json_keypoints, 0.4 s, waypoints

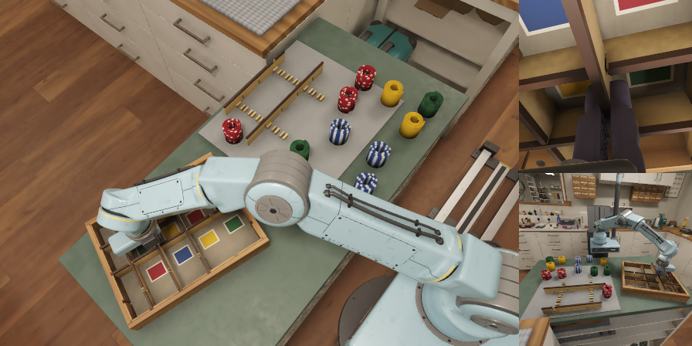R 661 325 61, 0 0 -100, 28 96 0, 4. Base. Camera 259 311 910, 34 -29 -89, -75 -66 -7
{"arm": {"points": [661.0, 324.2, 181.4, 657.6, 313.2, 61.4, 664.3, 335.9, 61.4]}, "base": [0.0, 0.0, 0.000]}

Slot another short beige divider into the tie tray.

{"arm": {"points": [661.0, 325.0, 168.3, 658.2, 315.7, 48.3, 663.8, 334.9, 48.4]}, "base": [0.0, -0.2, 0.000]}
